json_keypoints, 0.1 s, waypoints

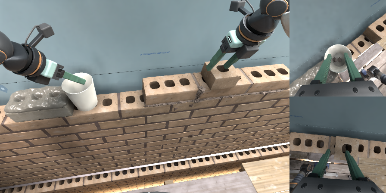R 467 -305 1066, 34 0 -94, 1 -100 0, 50. L 502 159 1040, 47 -30 -83, -54 -84 0, 42. Camera 116 -11 1375, 64 -10 -76, -15 -99 0
{"right": {"points": [425.3, -305.7, 1178.7, 466.3, -270.5, 1066.0, 467.1, -340.5, 1066.2]}, "left": {"points": [445.5, 195.1, 1139.4, 485.4, 132.5, 1040.1, 519.0, 184.8, 1040.1]}}

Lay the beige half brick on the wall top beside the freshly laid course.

{"right": {"points": [433.1, -308.1, 1163.7, 474.1, -272.5, 1051.1, 474.8, -342.5, 1051.0]}, "left": {"points": [437.1, 201.9, 1158.4, 467.0, 123.5, 1059.1, 520.8, 207.8, 1059.2]}}
